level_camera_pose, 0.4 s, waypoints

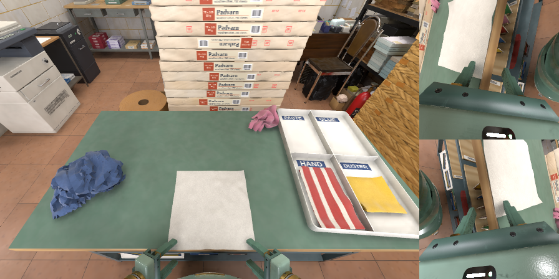R 131 645 95, -50 60 63, 0 -72 69, 61. L -117 644 95, 50 60 62, 1 72 -70, 60. Base. Head 0 48. Camera 1454, 0 74 67, 100 0 0
R533661274450560563500428569061 L471661274550560562501572430060 B500500500 E500500

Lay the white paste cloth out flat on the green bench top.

R533661270450561561500429571052 L470661270550561561500571429052
